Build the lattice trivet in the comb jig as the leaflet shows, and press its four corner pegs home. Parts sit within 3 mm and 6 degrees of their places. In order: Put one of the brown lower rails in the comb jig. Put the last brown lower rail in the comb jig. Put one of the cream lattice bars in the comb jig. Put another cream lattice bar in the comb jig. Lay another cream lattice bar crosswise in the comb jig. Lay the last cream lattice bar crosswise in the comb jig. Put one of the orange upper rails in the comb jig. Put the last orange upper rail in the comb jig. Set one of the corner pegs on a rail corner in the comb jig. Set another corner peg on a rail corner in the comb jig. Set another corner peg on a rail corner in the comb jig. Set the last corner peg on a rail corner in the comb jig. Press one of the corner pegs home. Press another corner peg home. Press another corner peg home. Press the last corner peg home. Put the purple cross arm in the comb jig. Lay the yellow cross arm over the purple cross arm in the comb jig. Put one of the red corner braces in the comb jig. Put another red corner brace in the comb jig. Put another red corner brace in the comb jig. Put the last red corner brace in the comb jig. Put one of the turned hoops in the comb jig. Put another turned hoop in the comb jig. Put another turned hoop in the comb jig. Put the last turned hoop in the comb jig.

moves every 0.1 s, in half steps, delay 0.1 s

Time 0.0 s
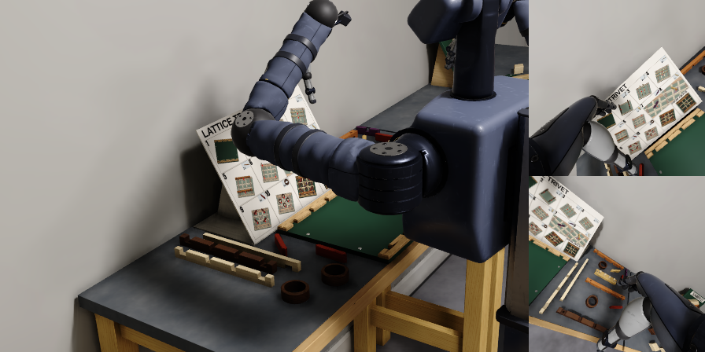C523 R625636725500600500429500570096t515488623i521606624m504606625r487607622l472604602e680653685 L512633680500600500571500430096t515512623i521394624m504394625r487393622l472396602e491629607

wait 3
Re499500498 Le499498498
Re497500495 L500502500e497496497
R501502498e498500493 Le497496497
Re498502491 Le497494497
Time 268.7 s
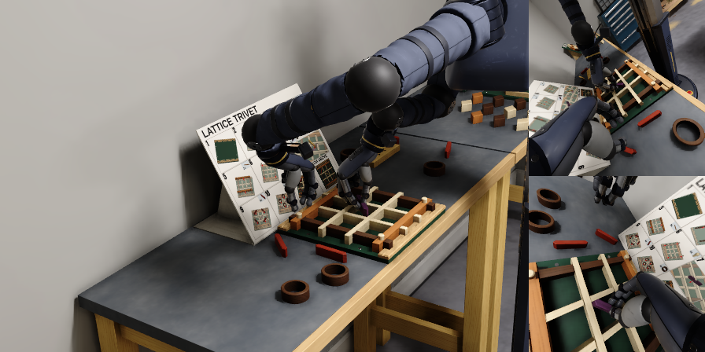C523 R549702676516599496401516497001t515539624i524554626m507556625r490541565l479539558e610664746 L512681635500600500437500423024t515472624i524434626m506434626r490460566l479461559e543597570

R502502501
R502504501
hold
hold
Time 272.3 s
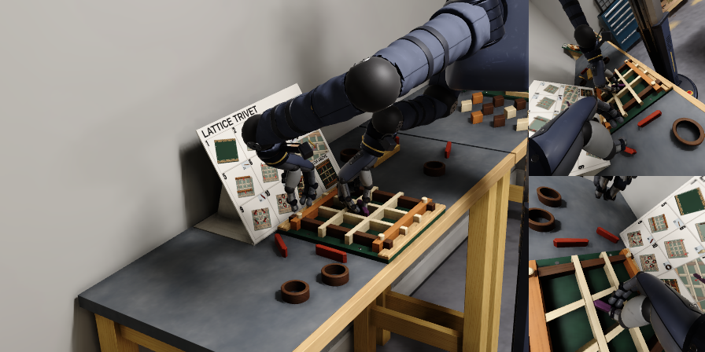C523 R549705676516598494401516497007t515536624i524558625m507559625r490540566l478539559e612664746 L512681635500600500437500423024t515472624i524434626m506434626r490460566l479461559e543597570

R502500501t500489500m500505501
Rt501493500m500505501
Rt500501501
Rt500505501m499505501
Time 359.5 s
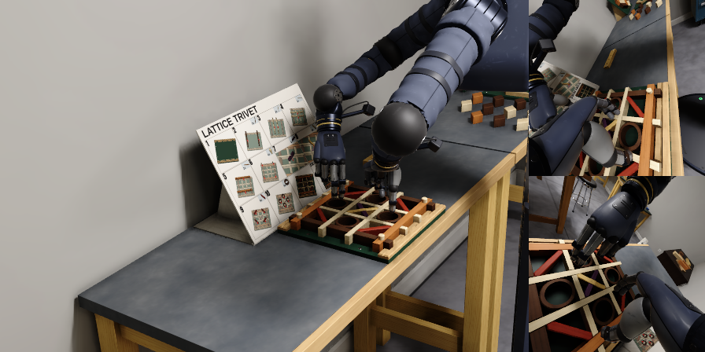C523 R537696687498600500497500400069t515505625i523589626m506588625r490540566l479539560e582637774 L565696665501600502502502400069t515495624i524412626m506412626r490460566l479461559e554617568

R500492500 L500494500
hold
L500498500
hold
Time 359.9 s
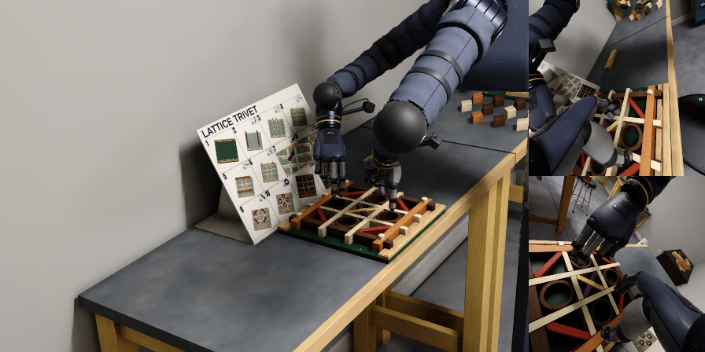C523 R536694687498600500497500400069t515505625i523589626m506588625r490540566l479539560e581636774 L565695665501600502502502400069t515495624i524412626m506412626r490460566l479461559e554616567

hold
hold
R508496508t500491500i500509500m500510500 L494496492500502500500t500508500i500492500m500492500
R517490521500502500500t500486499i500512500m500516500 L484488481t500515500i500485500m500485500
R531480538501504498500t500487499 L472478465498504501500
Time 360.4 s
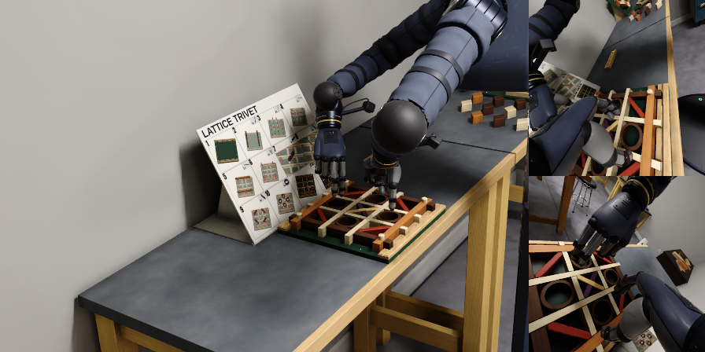C523 R537694688498600500497500400072t515503625i523590626m506590625r490540566l479539560e582636775 L565694665501600502502502400071t515496624i524410626m506410626r490460566l479461559e554615567

R546472552499506498500i500506500m500507500 L461472452498506501500
R552470560499506498500i500504500 L455470446498508499500
R555472563499508498500 L451470443498508499500
R555478565501512498500 L449474445498512501500
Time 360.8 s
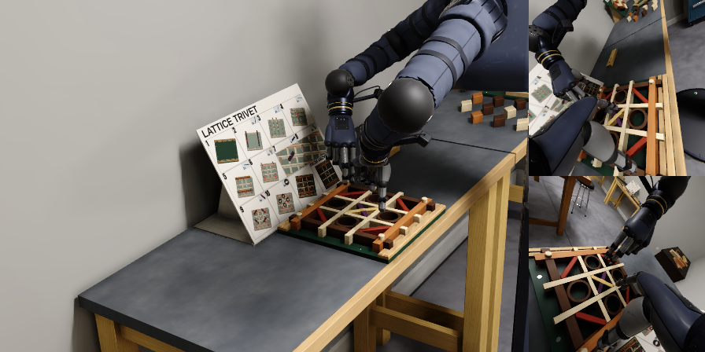C523 R546689698499600500493500400096t515490624i524603625m506604625r490540566l479539560e590633787 L557689655501600500497500400096t515510624i524397625m506397626r490460566l479461559e556602561

R555484565501514498500 L446480448499518502500
R555488563501516498500e571470559 L441482451500524500500
R555490565501518498500 L438484454501530498500
R556492567500520500500 L435486455501532498500
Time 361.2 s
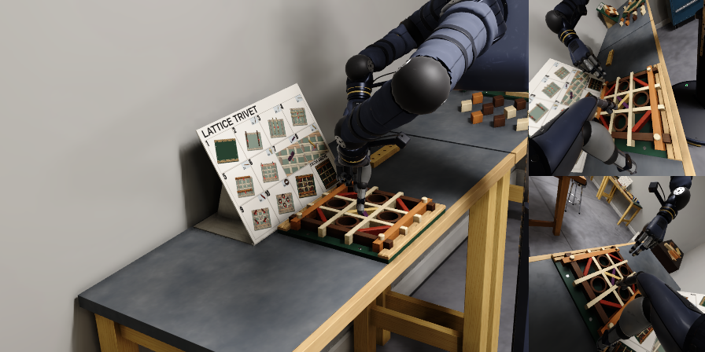C523 R558684713500600500483500402096t515490624i523602625m506604625r490540566l479539560e606628801 L544684643499600500485500401096t515510624i524397625m506397626r490460566l479461559e561594556

R556492567500520500500 L435488455500532500500
R556492567501520498500 L436488454500532500500
R557492565501520498500 L436488454500532500500e475496514
R551492557500518500500 L443490460500528500500
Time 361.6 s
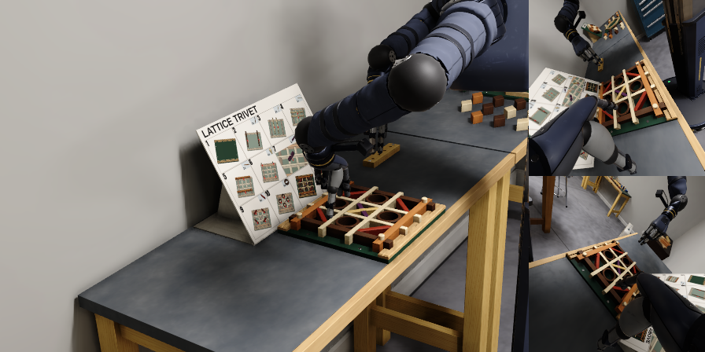C523 R571682728500600500467500405096t515490624i523602625m506604625r490540566l479539560e626618811 L530681632500600500461500408096t515510624i524397625m506397626r490460566l479461559e559593557

R543494549500516500500 L451492466498522499500
R532496536500510500500 L465494476498516501500
R519496522500506500500 L477496485499512502500
R509498511501504498500 L488498491
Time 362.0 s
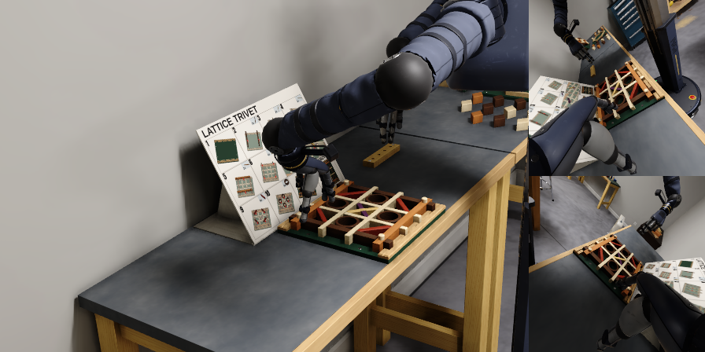C523 R580681739499600500457500410096t515490624i523602625m506604625r490540566l479539560e641607815 L519679625500600500446500416096t515510624i524397625m506397626r490460566l479461559e554593560

R505500505 L495500496498502499500
L496500499
hold
hold
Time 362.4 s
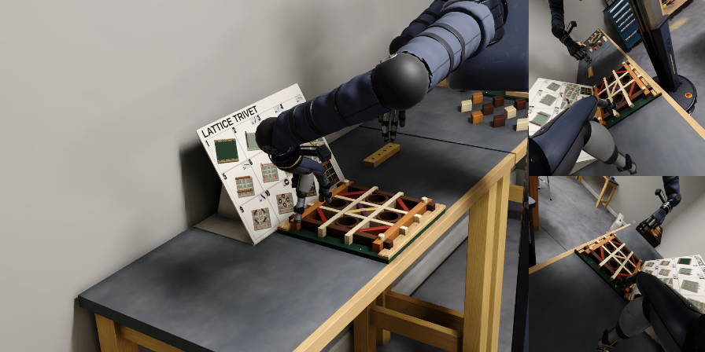C523 R582681740500600500455500411096t515490624i523602625m506604625r490540566l479539560e643605816 L517678623500600500443500418096t515510624i524397625m506397626r490460566l479461559e553593561

hold
hold
hold
hold
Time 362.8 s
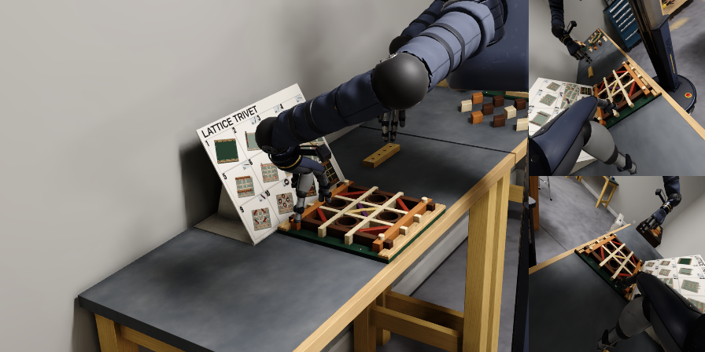C523 R582681740500600500455500411096t515490624i523602625m506604625r490540566l479539560e643605816 L517678623500600500443500418096t515510624i524397625m506397626r490460566l479461559e553593561

hold
hold
hold
hold
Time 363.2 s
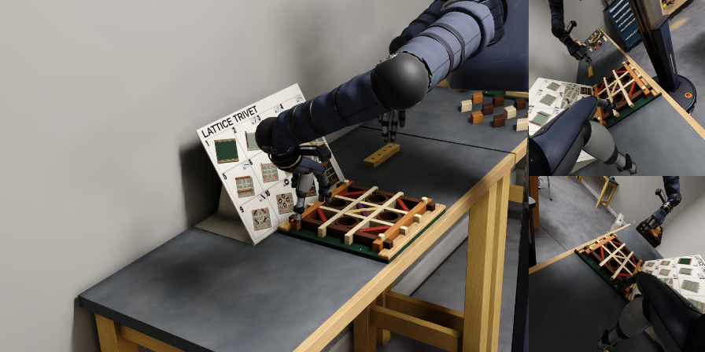C523 R582681740500600500455500411096t515490624i523602625m506604625r490540566l479539560e643605816 L517678623500600500443500418096t515510624i524397625m506397626r490460566l479461559e553593561

done
